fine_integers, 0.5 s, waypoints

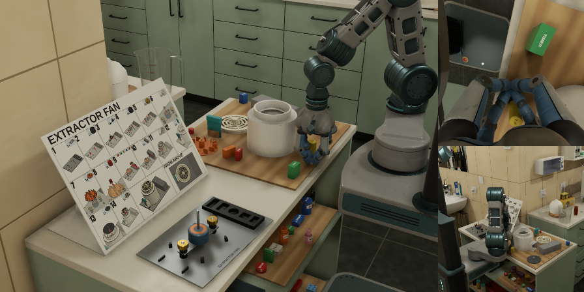R 299 -5 29, 0 0 -100, 86 -51 0, 7, tips 0 -13 156, 13 0 156, 0 13 156, -13 0 156. Base. Camera -175 1287 797, 46 -75 -47, -86 -51 -1
29853,-498,2866,27312,15514,0,684,0,-1317,15581,1287,0,15612,0,1267,15585,-1257,0,15562,0,0,0

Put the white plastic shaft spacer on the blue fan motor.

29840,-510,3276,27311,15514,-14,0,0,-1049,15530,805,0,15383,0,757,15368,-846,0,15337,-1,0,1
